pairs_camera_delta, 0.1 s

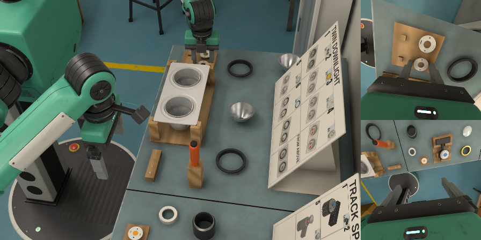R -146 65 966, 6 67 74, -19 74 -65, 110. L 78 -199 1579, 6 67 74, 99 4 -12, 46. Base. Camera 1868, -6 -67 -74

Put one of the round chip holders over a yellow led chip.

R: position x=+0 y=+0 z=+0 rotation rx=-0.1 ry=+0.0 rz=+0.0 | L: position x=+0 y=+0 z=+0 rotation rx=+0.1 ry=+0.0 rz=+0.0 grip=-2 | base forward=+0 left=+0 turn_left=+0.0
